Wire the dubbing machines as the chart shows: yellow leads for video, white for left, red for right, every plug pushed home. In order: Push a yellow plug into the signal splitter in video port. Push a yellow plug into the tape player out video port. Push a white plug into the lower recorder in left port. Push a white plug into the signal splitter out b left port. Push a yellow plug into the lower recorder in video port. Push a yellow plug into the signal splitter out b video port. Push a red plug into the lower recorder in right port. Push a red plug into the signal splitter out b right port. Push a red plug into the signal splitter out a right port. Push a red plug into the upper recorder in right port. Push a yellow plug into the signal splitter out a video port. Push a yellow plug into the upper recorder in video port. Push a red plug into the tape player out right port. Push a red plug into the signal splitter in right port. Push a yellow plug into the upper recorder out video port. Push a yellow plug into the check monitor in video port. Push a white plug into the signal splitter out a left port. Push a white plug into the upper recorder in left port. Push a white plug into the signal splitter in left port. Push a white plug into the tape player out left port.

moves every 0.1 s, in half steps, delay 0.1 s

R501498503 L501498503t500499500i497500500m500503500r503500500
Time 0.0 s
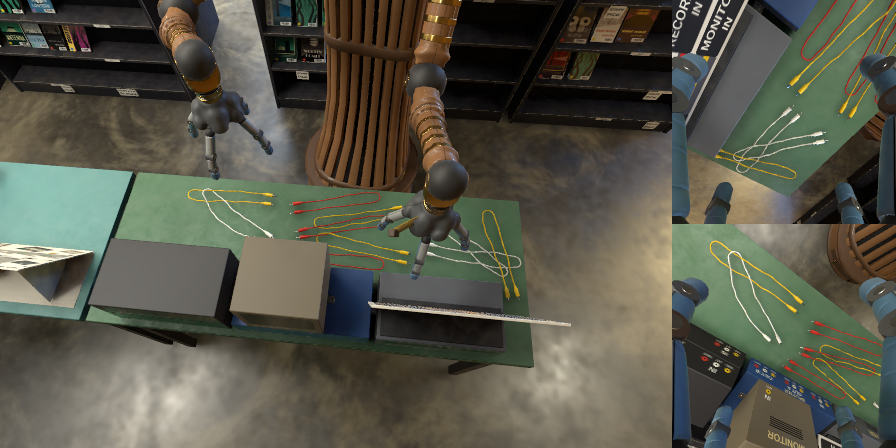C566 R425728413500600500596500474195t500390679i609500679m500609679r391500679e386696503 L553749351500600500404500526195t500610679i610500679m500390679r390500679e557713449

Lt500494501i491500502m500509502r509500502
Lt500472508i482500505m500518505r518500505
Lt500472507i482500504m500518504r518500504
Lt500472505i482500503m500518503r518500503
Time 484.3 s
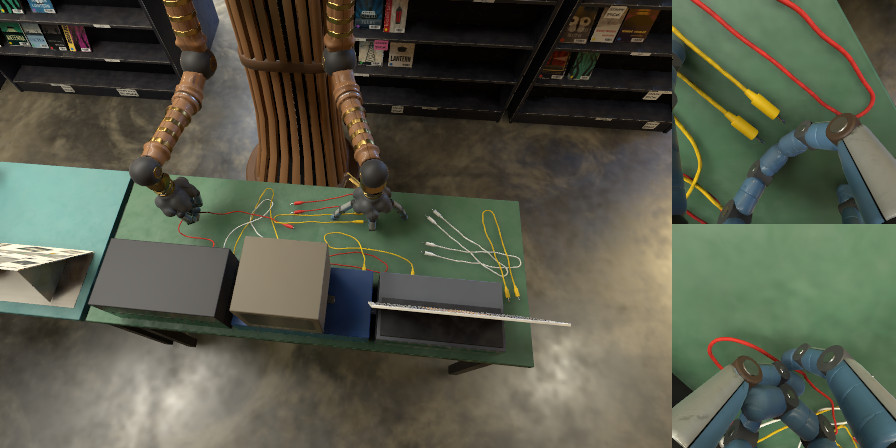C566 R376805396514599504595486528000t500515656i509500677m500476611r490500676e387737496 L524816396503600500500500600000t500506662i626500671m500492662r386500678e498739498

Rt500504494 L463478506t500507501i519500487m500494501r480500488
L454492506i515500489m500494501r484500489e479498503
L455504504r487500490
L471512504t500501500r492500493
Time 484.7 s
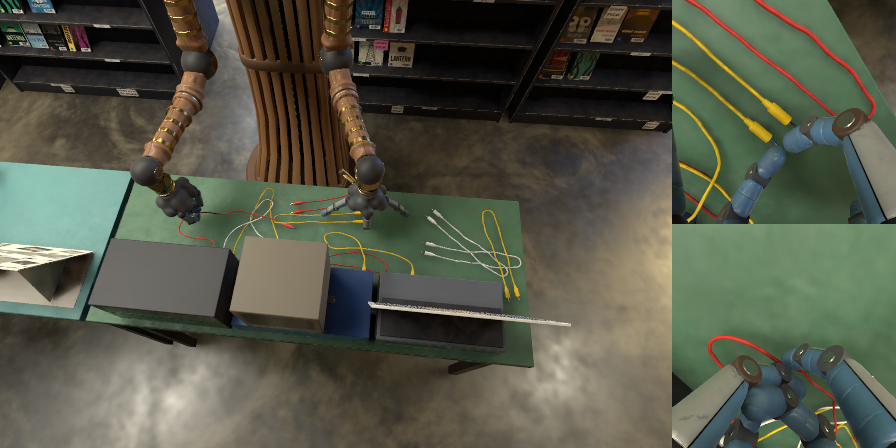C566 R377805396513599504595486528000t500517652i509500677m500476611r490500676e387737496 L518812397500600500500500600006t500513663i643500660m500487663r362500664e494739499

L487518503
Rt500502498 L501516503
Rt500502499 L511506501
L520500501
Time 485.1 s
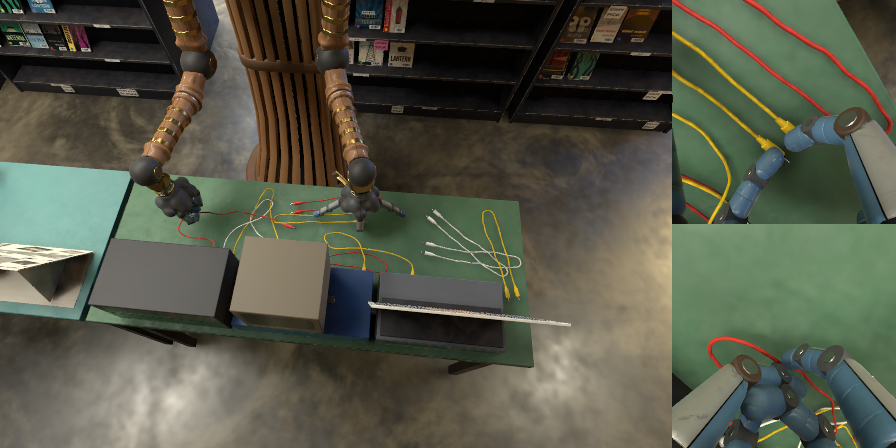C566 R376805396514599504595486528000t500517652i509500677m500476611r490500676e387737496 L514816397500600500500500600008t500514663i646500658m500486663r355500658e492739499

Rt500502500 L526500502
Rt500502500 L533500501
Rt500502500 L540498500
Rt500503498 L545496500
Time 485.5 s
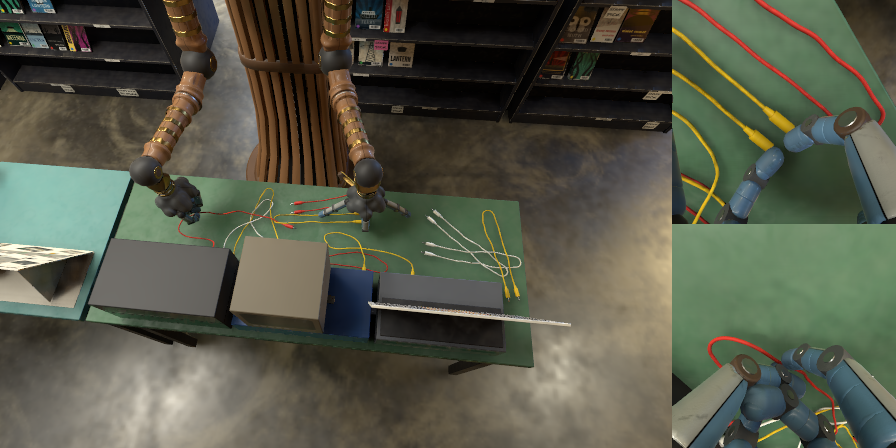C566 R376805396514599504595486528000t500516655i509500677m500476611r490500676e387737496 L520816397500600500501500600008t500514663i646500658m500486663r354500657e495739498

Rt500504495 L544496502
L544498502
Rt500504494 L545498500
L540500500
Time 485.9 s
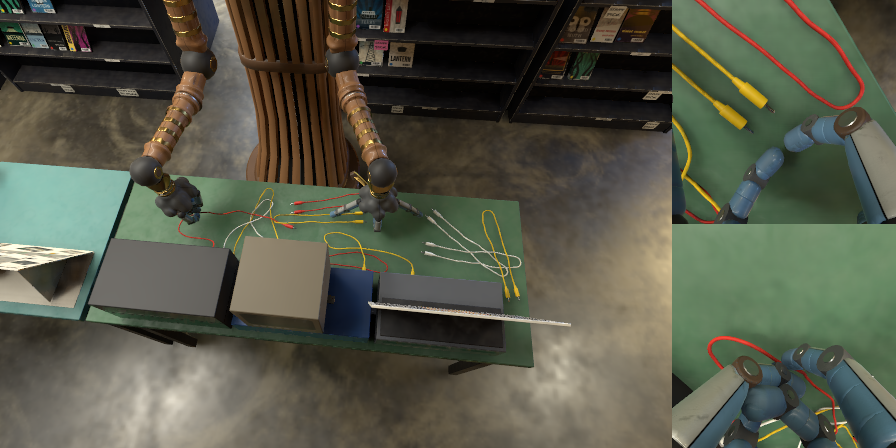C566 R376805396514599504595486528000t500516654i509500677m500476611r490500676e387737496 L529816397500600500501500600008t500514663i646500658m500486663r354500657e501739497

L536500500
L527500500
Rt500502498 L520500501
Rt500502499 L511498501
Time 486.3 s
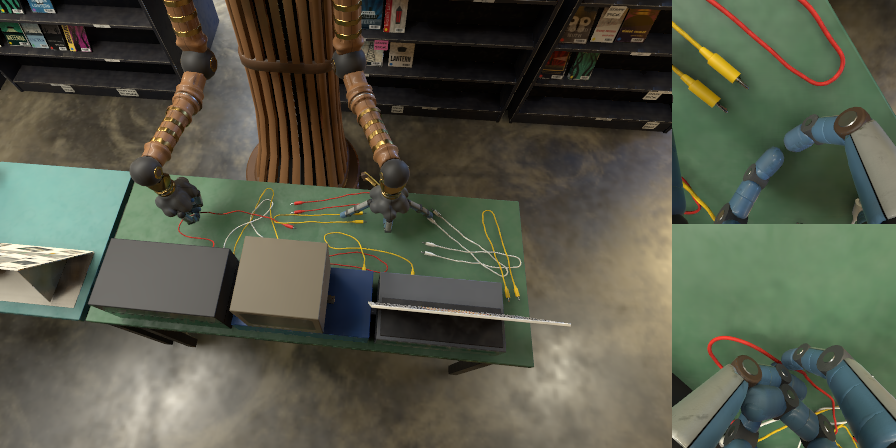C566 R376805396513599504595486528000t500517652i509500677m500476611r490500676e387737496 L537816396500600500501500600008t500514663i646500658m500486663r354500657e506739496

hold
Rt500502499
Rt500502499
Rt500502500
Rt500502500 L487492504
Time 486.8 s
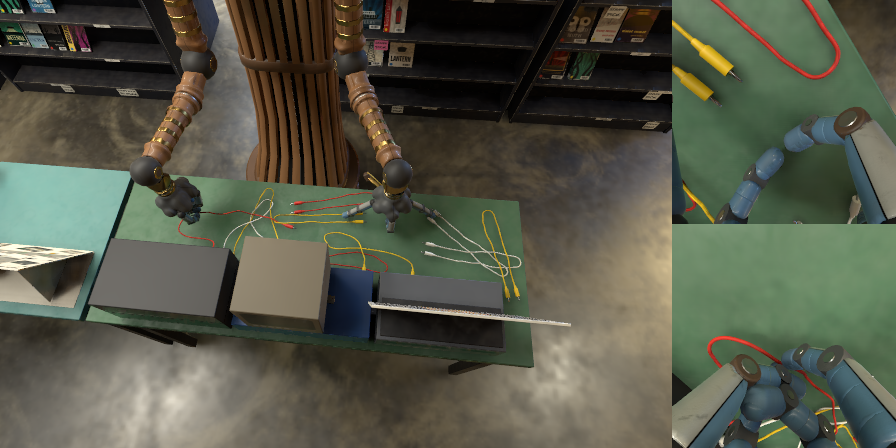C566 R376805396513599504595486528000t500517654i509500677m500475611r490500676e387737496 L539816396500600500501500600008t500514663i646500658m500486663r354500657e507739495

Rt500502498 L466484505
Rt500504495 L446480504
Rt500504494 L433480504
Rt500504495 L423486506e458498508
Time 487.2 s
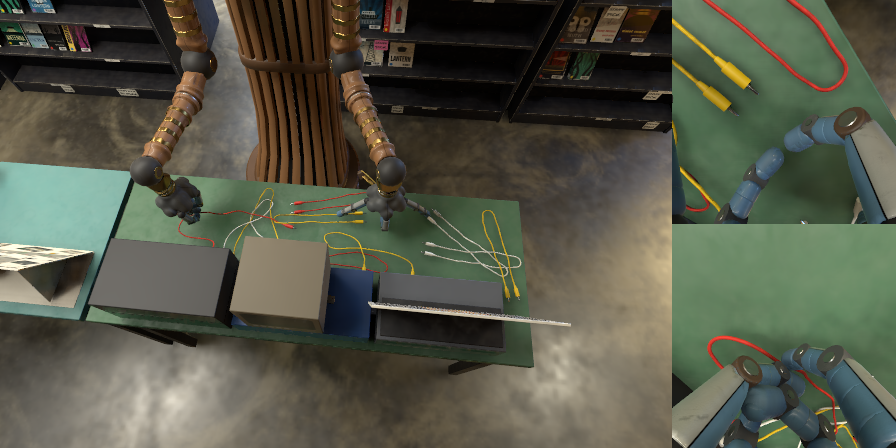C566 R377805396513599504595486528000t500516655i509500677m500476611r490500676e387737496 L532813396500600500500500600008t500514663i646500658m500486663r354500657e502739497

Rt500503496 L420494507
L424504504
L428512504
L449518504
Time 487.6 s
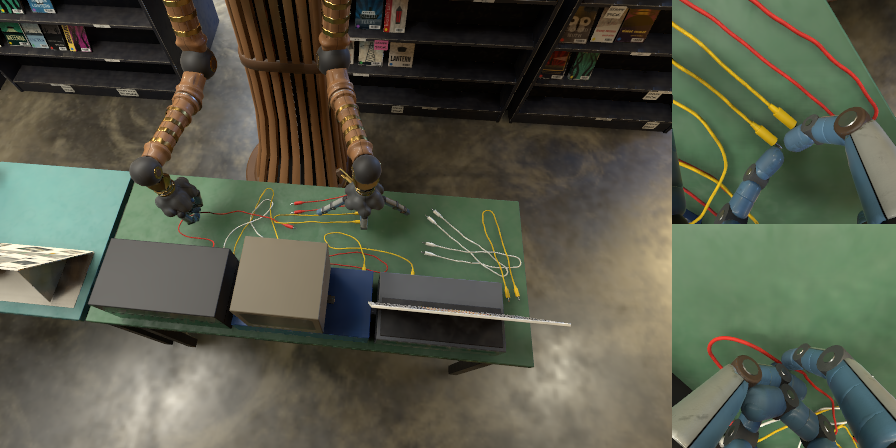C566 R376805396514599504595486528000t500517652i509500677m500476611r490500676e387737496 L515812397500600500500500600008t500514663i646500658m500486663r354500657e493739499

Rt500502499 L478524500e496500498
L500520500
Rt500502499 L513508502
Rt500502499 L519500503
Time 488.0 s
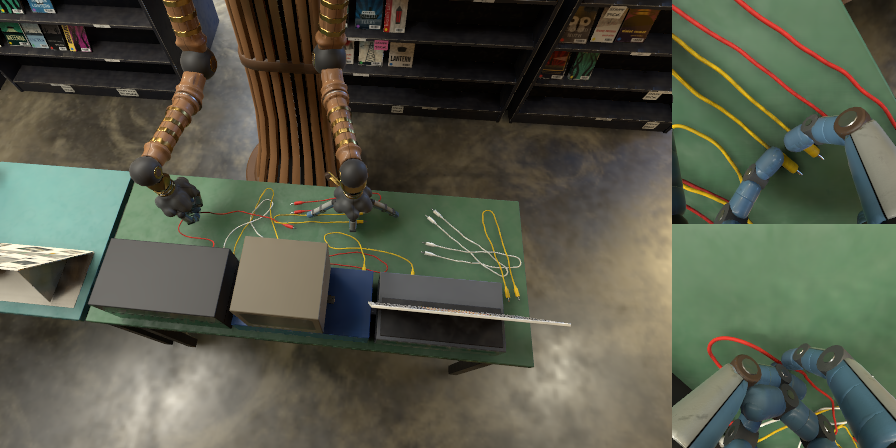C566 R376805396514599504595486528000t500517653i509500677m500476611r490500676e387737496 L509817397500600500500500600008t500514662i646500658m500486662r354500657e490739500

Rt500502500 L527502500
Rt500502500 L538502499
L549502500m499500501
Rt500504495 L555502501t500502501
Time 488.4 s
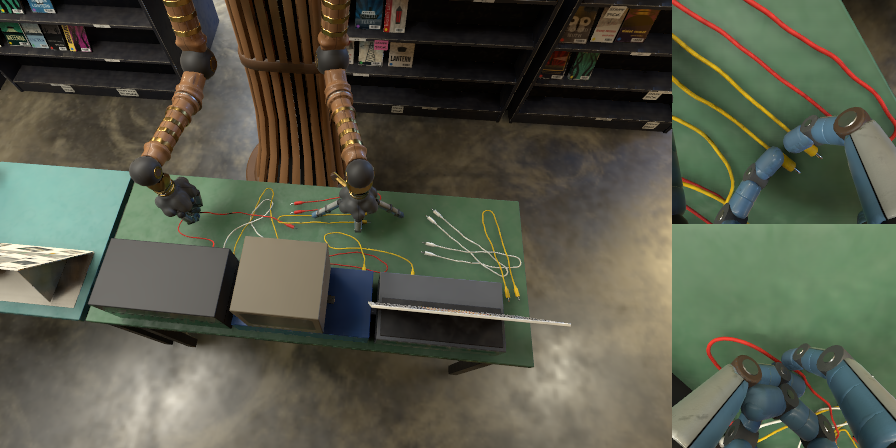C566 R376805396514599504595486528000t500515656i509500677m500476611r490500676e387737496 L514817397500600500501500600007t500513662i646500658m500486662r354500657e493739499

L558500500
Rt500504494 L556500499t500502502m499498502
L554500500
L549500500
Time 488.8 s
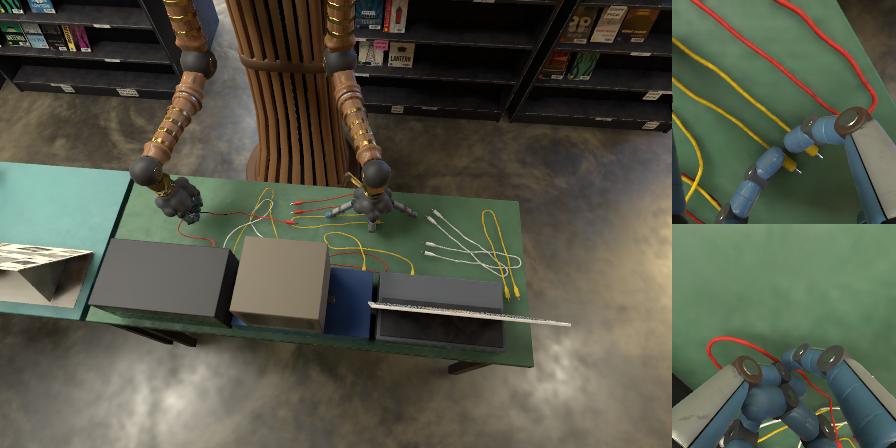C566 R376805396514599504595486528000t500517653i509500677m500476611r490500676e387737496 L525817396500600500501500600007t500514662i646500658m500487662r354500657e499739497

L542502501
L535502502t500502502
Rt500502499 L525502504
L514502503m499498502
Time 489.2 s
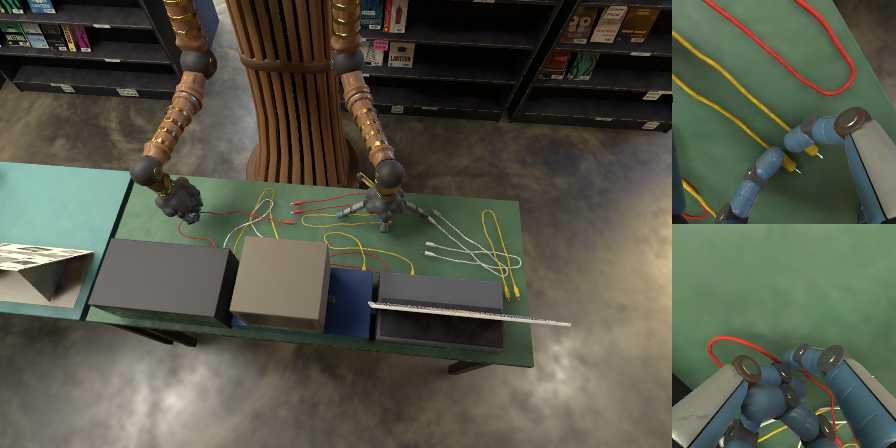C566 R376805396514599504595486528000t500517652i509500677m500476611r490500676e387737496 L534816396500600500501500600008t500514663i646500658m500486663r354500657e504739496

Rt500502499 L508502502
Rt500502499
Rt500502500
Rt500502500
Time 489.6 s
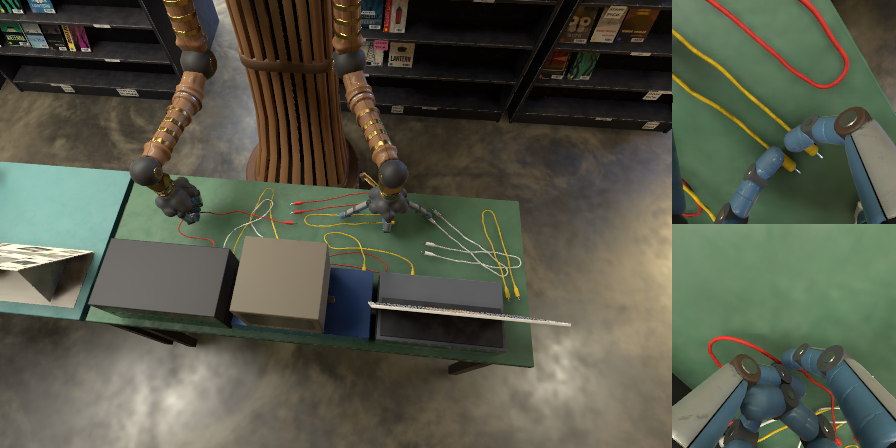C566 R376805396514599504595486528000t500517654i509500677m500475611r490500676e387737496 L536816396500600500500500600008t500514663i646500658m500486663r354500657e505739496

R502508501t500503498 Lm499497502
R504520502t500504495
R504530502
R504532502t500504494
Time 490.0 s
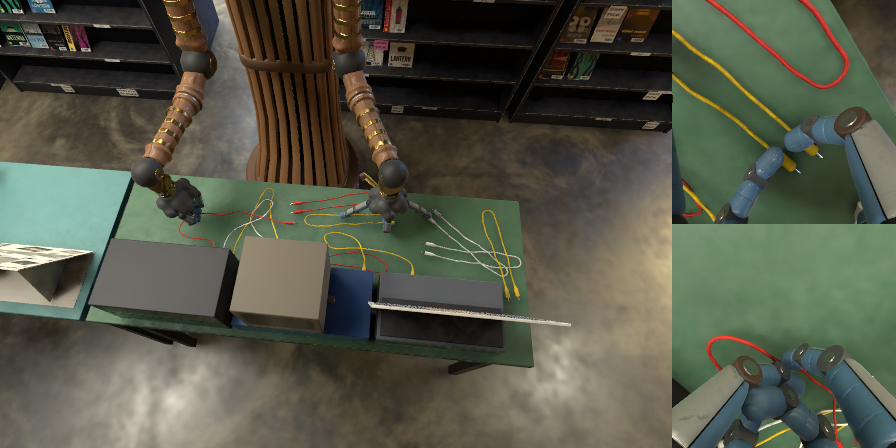C566 R377807396514599504595486528000t500516655i509500677m500476611r490500676e387737496 L536816396500600500500500600008t500514663i646500658m500486663r354500657e505739496

R504522502t500503496
hold
hold
hold
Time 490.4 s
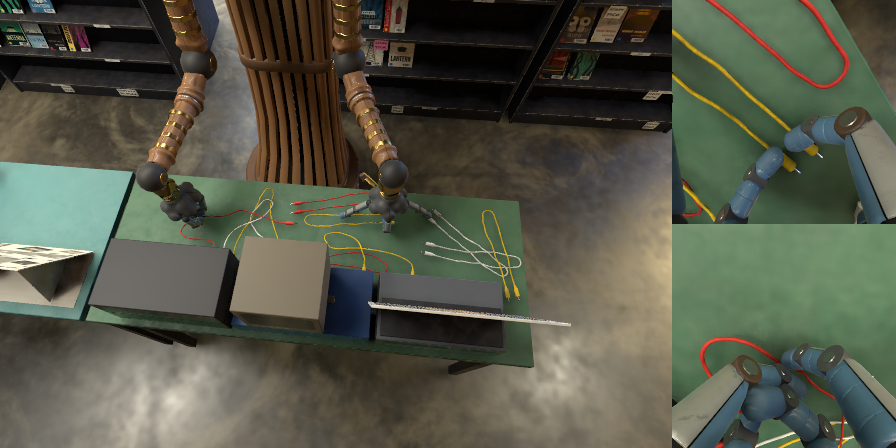C566 R377812396514599504595486528000t500517652i509500677m500476611r490500676e387737496 L536816396500600500500500600008t500514663i646500658m500486663r354500657e505739496

Rt500502498
Rt500502499 Lt500502502
R502500501
Rt500502500
R502498501
Rt500502500
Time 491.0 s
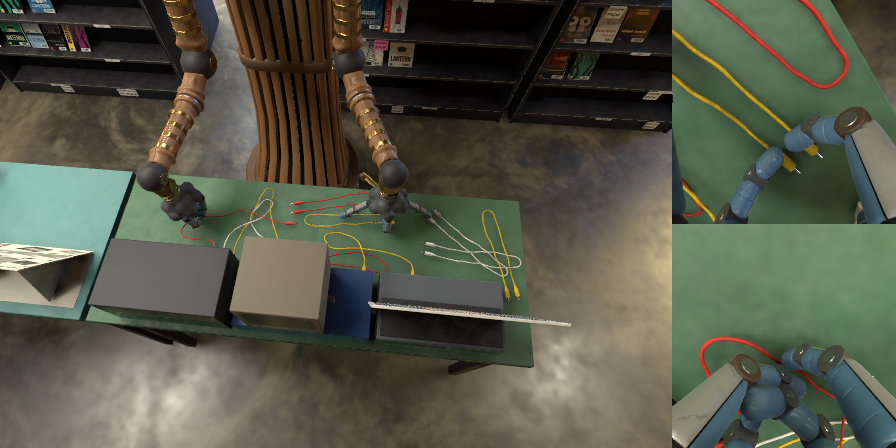C566 R377812396514599504595486528000t500516654i509500677m500476611r490500676e387737496 L536816396500600500500500600008t500514663i646500658m500486663r354500657e505739496

Rt500503498
Rt500504495i508500502r492500502
hold
Rt500504494
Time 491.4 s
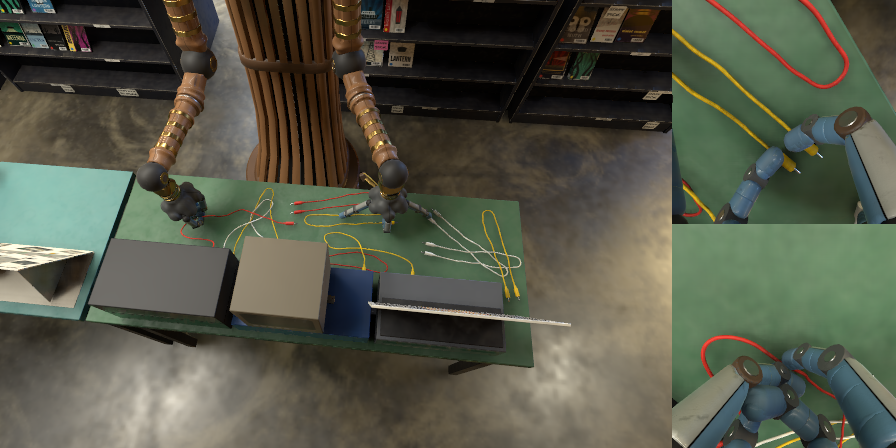C566 R378812396514599504595486528000t500516654i512500677m500476611r488500677e387737496 L536816396500600500500500600008t500514663i646500658m500486663r354500657e505739496

hold
Rr499500501
hold
Rt500502498 Lm499497501
Rt500502499
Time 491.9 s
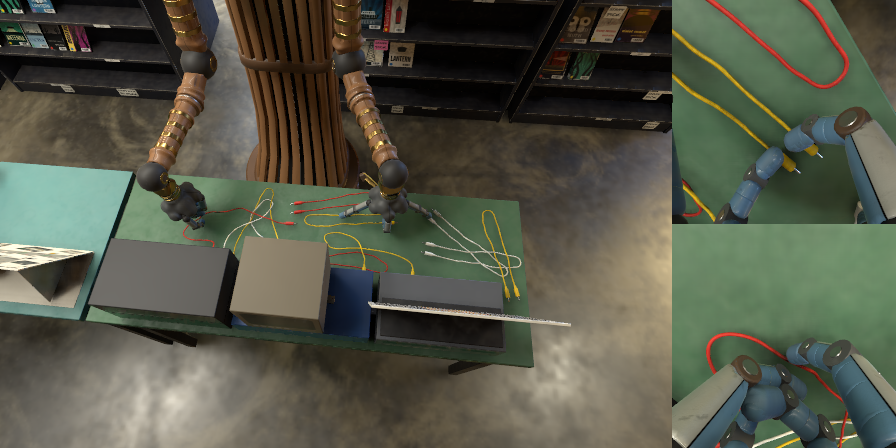C566 R378812396514599504595486528000t500517652i517500679m500476611r482500679e387737496 L536816396500600500500500600009t500514663i646500658m500486663r354500657e505739496

hold
Rt500502499
Rt500502499
Rt500502500
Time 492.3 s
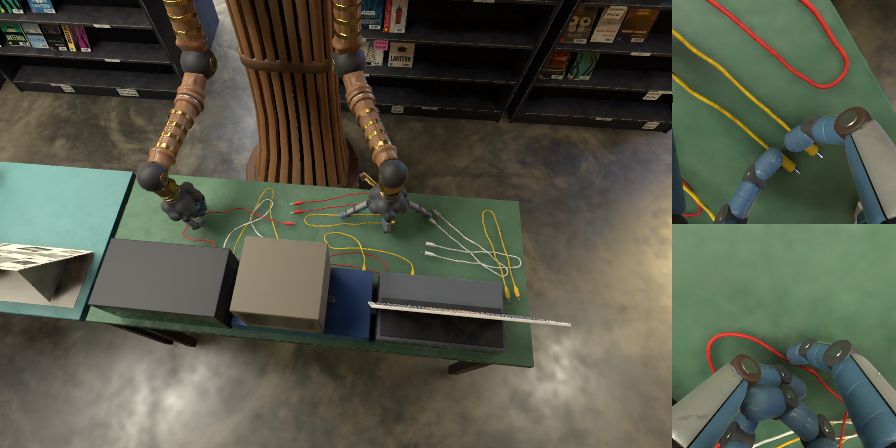C566 R378812396514599504595486528000t500517653i517500679m500476611r482500679e387737496 L536816396500600500500500600010t500514663i646500658m500484663r354500657e505739496

Rt500502500 Lm499499502
R501492503 L501498503t500507502m499495501
R502466505t500504495 L498488504t500512502m499489501
R503442508501502498500 L494474504t500512501
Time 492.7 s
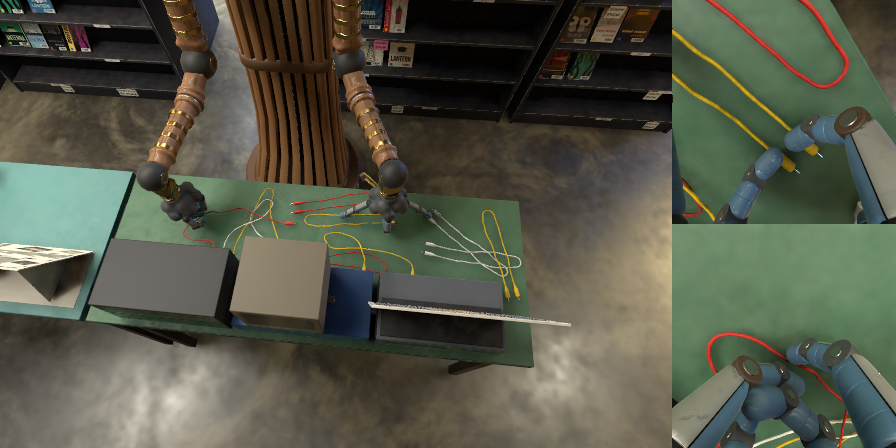C566 R378811396513599504595486528000t500515656i517500679m500476611r482500679e387737496 L536816396500600500500500600013t500516663i646500658m500483663r354500657e505739496

R503436513504508493500t500504494 L487464503t500504499m500496500
R502442514508516488500 L481460502t500498498m501501499
R503452513511524483500 L471462504
R505460512513526479500 L461466503
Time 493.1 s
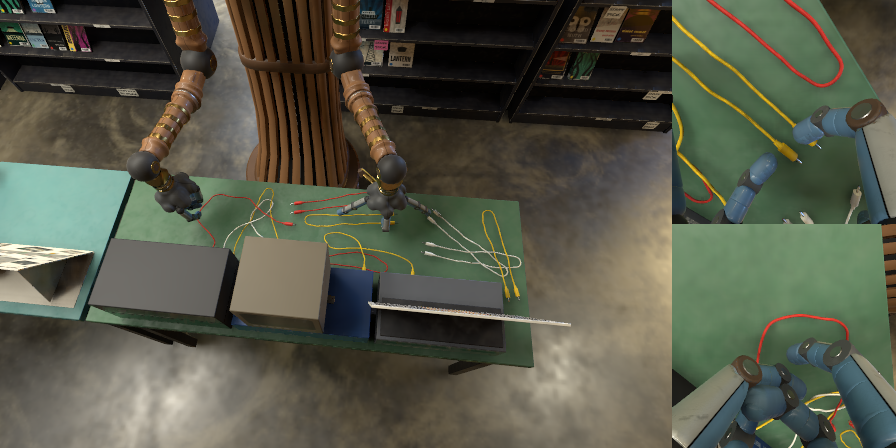C566 R379799398518598505596481522000t500517652i517500679m500476611r483500679e387738497 L534809396500600500500500600030t500525664i646500658m499476663r354500657e503739496

R510464512513526479500 L454472502t500499500m500501500
R515468514513528479500t500502498 L453478501
R518472518513528479500t500502499 L450484502e485500499
R521474517511528479500 L448484501
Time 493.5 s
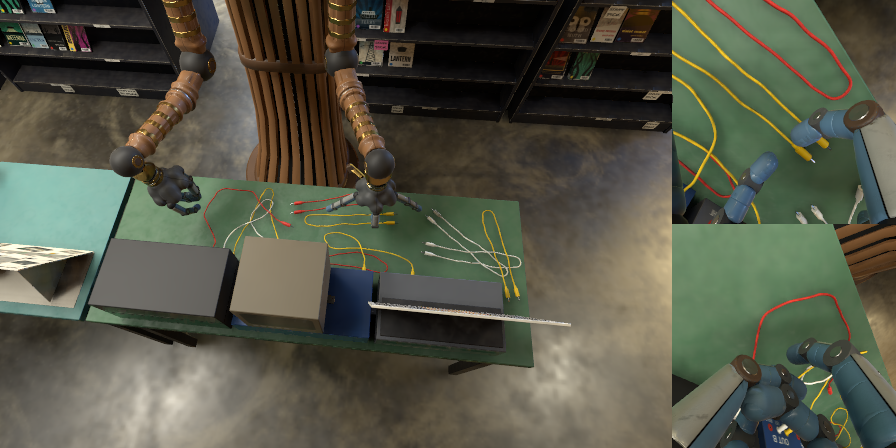C566 R381791401534594508594466499000t500517652i517500679m500476611r483500679e386737495 L524803396500600500500500600026t500523663i646500658m500477663r354500657e499739498

R519478516511528479500t500502500 L451486500
R521482517513526479500t500502500 L446488500
R523484516513526479500t500502500 L446492500
R523486516511526479500t500503498 L446492500
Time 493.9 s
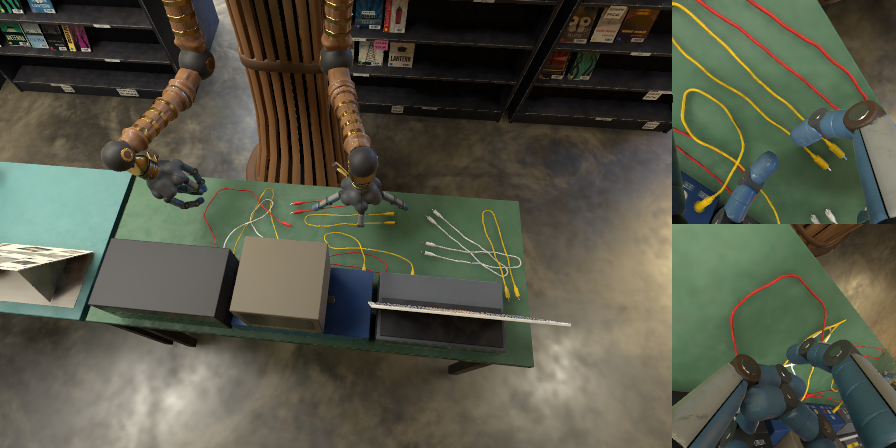C566 R386785404549587507585454476000t500516655i517500679m500476611r483500679e385738497 L513800396500600500500500600026t500523663i646500658m500477663r354500657e495739498

R521490517511528479500t500504495 L448494501
R520492519511528479500 L450494502e494498499
R520494519511526479500t500504494 L450496502
R516496517510528480500 L450498502
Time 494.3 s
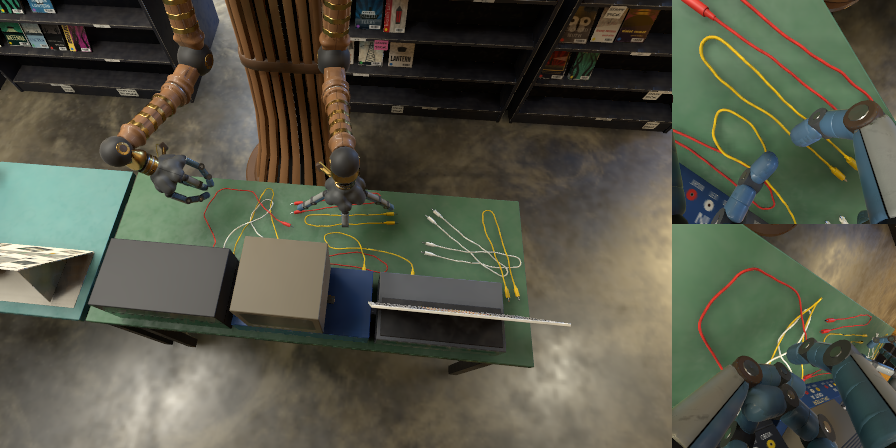C566 R392783407563578503570445455000t500516654i517500679m500476611r483500679e383739503 L501799395500600500500500600026t500523663i646500658m500477663r354500657e493739499

R516498517510528480500 L448500501
R518498518511528479500 L448500501
R518498518511528479500t500502498 L446500500
R517498520511528479500t500502499 L445500499
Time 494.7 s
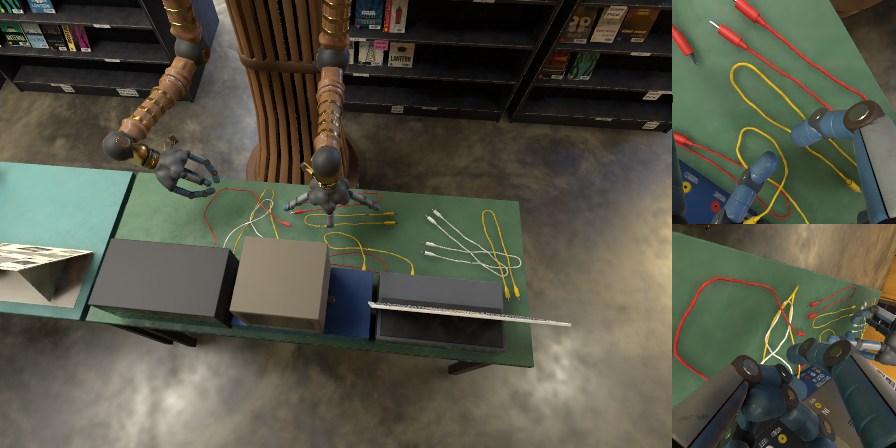C566 R396782410573568494551441437000t500517652i517500679m500476611r483500679e378739513 L489799395501600500500500600026t500523663i646500658m500477663r354500657e493739499

R517498520511528479500 L446502500
R517500520508528479500t500502499 L447502503
R519500521508526479500t500502499 L450502502
R519500521510528480500t500502500 L452504503
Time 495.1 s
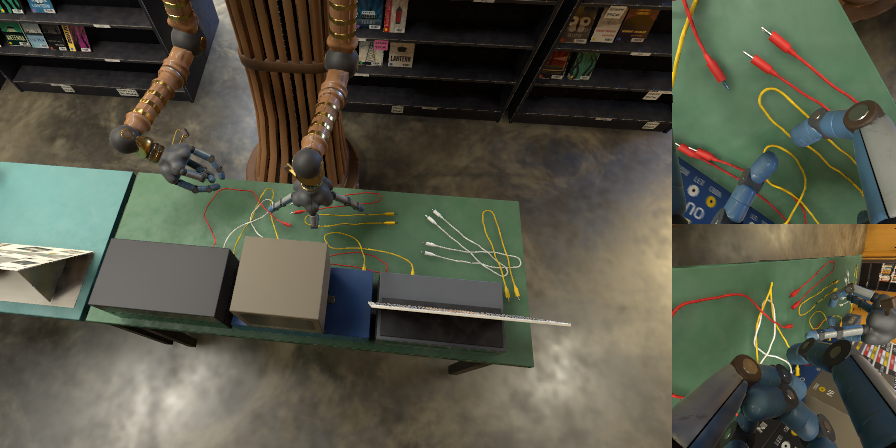C566 R400781414580557484527441424000t500517653i517500679m500476611r483500679e374739525 L477800394501600500500500600026t500523663i646500658m500477663r354500657e501739495

R519498521510528480500t500502500 L457504501
R520498519510528480500t500503498 L462504499
R518500518508526479500t500504495 L469502500
R516502517507522481500 L473502500
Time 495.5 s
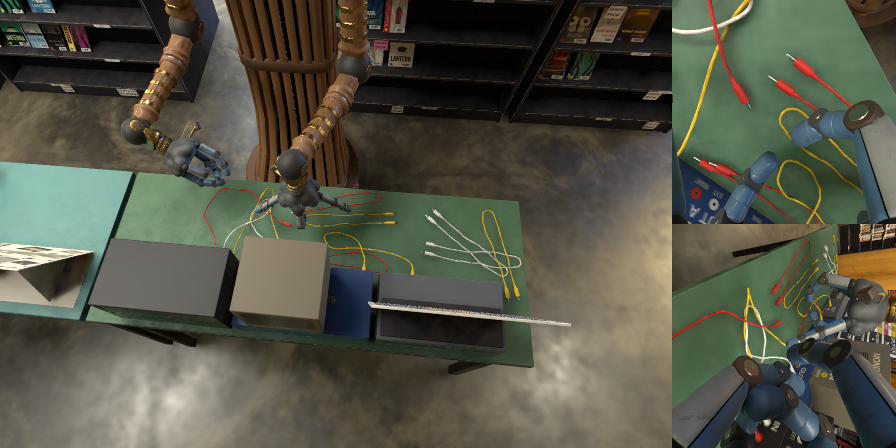C566 R404781417583548471502446416000t500515656i517500679m500476611r483500679e371737538 L467801394501600500500500600026t500523663i646500658m500477663r354500657e511738488

R513502513506518487500t500504494 L477502502
R511500510504514491500 L483502503
L490502502
hold
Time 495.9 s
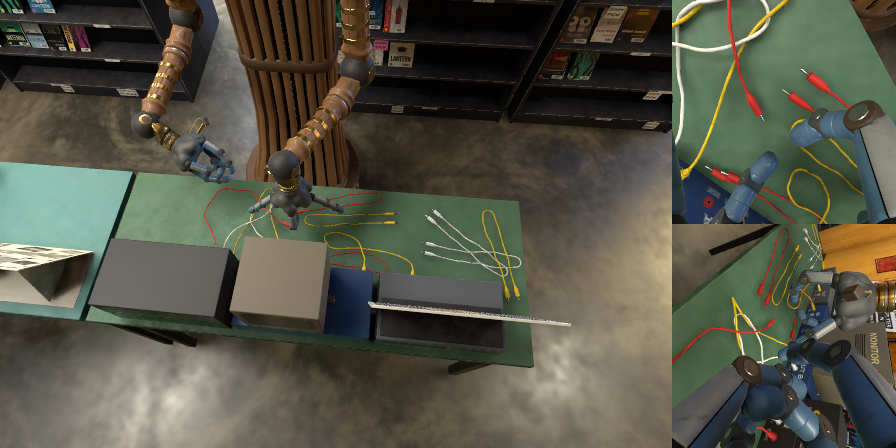C566 R407781419583541461484451414000t500517652i517500679m500476611r483500679e370735547 L462802394501600500500500600026t500523663i646500658m500477663r354500657e512737485

Rt500502498
Rt500502499
hold
Rt500502499
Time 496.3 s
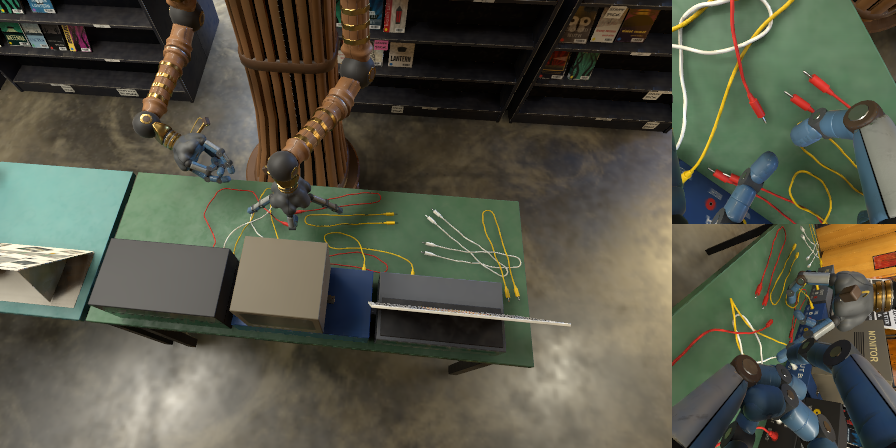C566 R407781419583540461483451414000t500517653i517500679m500476611r483500679e370735547 L461802394500600500500500600026t500523663i646500658m500477663r354500657e512737485

Rt500502499 L504498502
Rt500502500 L505500503
Rt500502500
L501498503500502500500
Rt500504495 Le512498490
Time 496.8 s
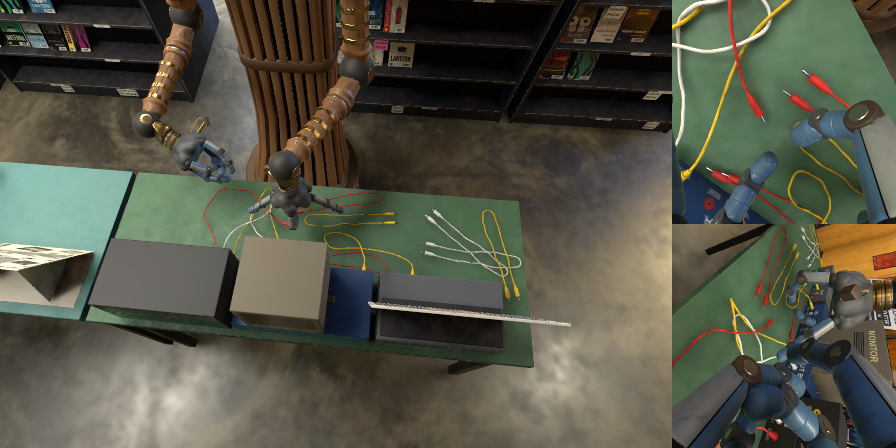C566 R407781419583540461483451414000t500515656i517500679m500476611r483500679e370735547 L462802394500600500500500600026t500523663i646500658m500477663r354500657e512737485

hold
Rt500504494
hold
L498506499500504500500
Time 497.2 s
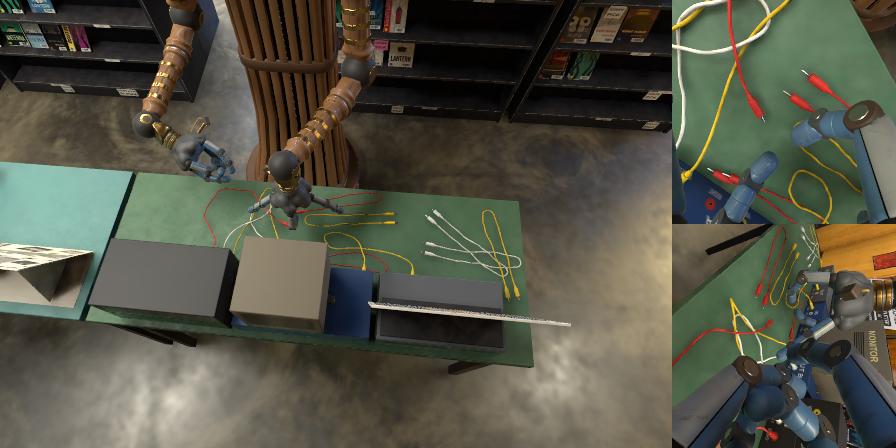C566 R407781419583540461483451414000t500517653i517500679m500476611r483500679e370735547 L462802394500600500501500600026t500523663i646500658m500477663r354500657e513737485

L491514496500510500500
L486522493500516500500
Rt500502498 L484528492500522500500
Rt500502499 L480530490499524502500
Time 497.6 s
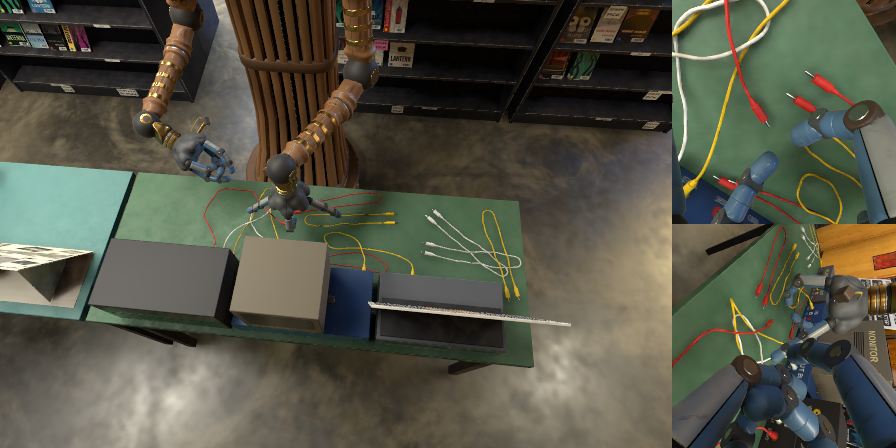C566 R407781419583540461483451414000t500517652i517500679m500476611r483500679e370735547 L459805393501600501508499600026t500523663i646500658m500477663r354500657e515736481

L478530491499524502500
Rt500502500 L477530488499524502500
Rt500502500 L476528490499524502500
Rt500502500 L483526494499518502500
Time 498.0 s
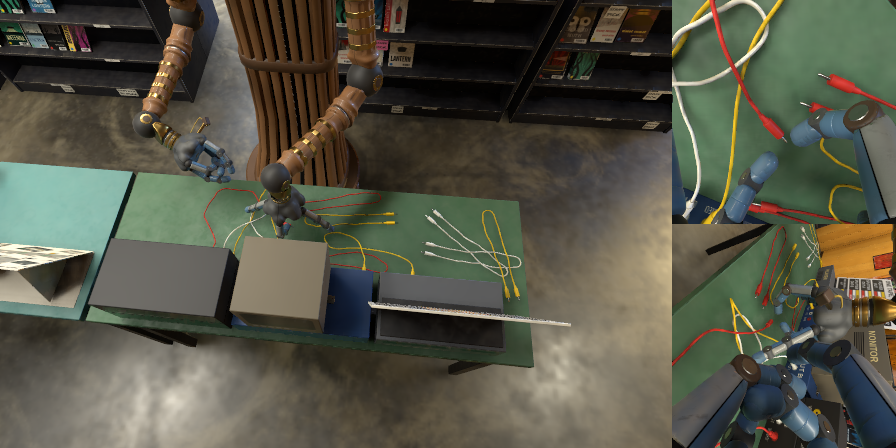C566 R407781419583540461483451414000t500517654i517500679m500475611r483500679e370735547 L454812390501600501527499596026t500523663i646500658m500477663r354500657e518734472

Rt500503498 L495522497
Rt500504495 L500518500
L501516503
Rt500504494 L501510503
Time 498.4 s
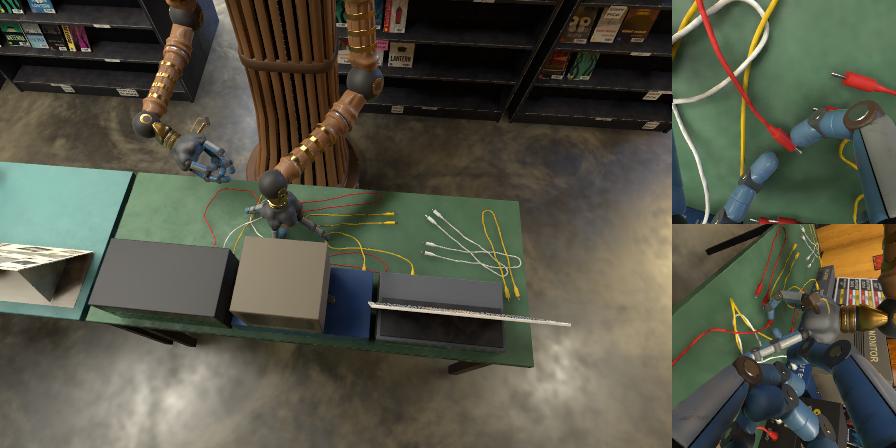C566 R407781419583540461483451414000t500516655i517500679m500476611r483500679e370735547 L452817389500600500535499594026t500523663i646500658m500477663r354500657e517733469

hold
L502502501
hold
Rt500502498
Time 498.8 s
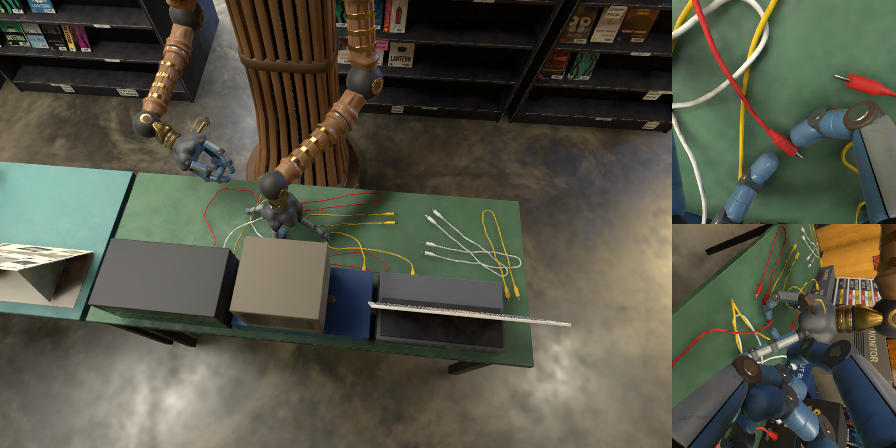C566 R407781419583540461483451414000t500517652i517500679m500476611r483500679e370735547 L452819389500600500534500594025t500523663i646500658m500478662r354500657e517733469

Rt500502499 Lt500494500m500506500
Lt500492500m500507500
Rt500502499 Lt500498499i499500501m500504498r502500502
Rt500502499 L501500503t500495497i495500504m500509495r506500505
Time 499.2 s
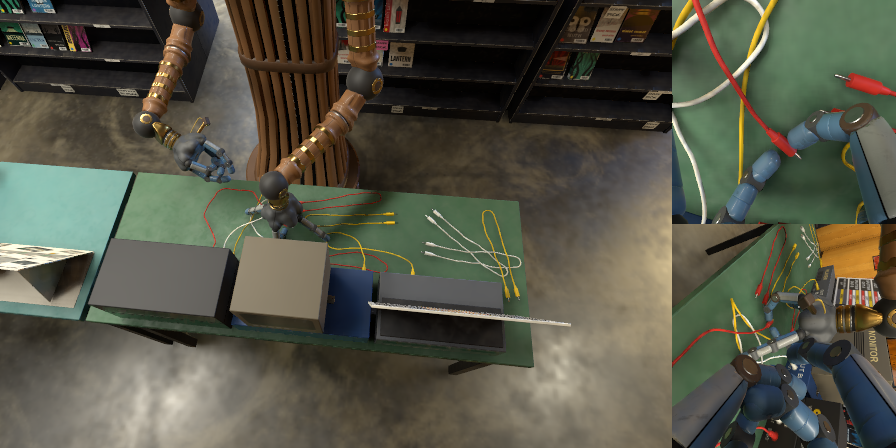C566 R407781419583540461483451414000t500517653i517500679m500476611r483500679e370735547 L452819389500600500534500594015t500517662i646500658m500482662r354500657e517733469

Rt500502500 Lt500493496i491500508m500511493r508500506
Rt500502500 Lr508500506
Rt500502498 Li492500506r508500506
Rt500504495 Lt500495497i492500506m500508495r508500506
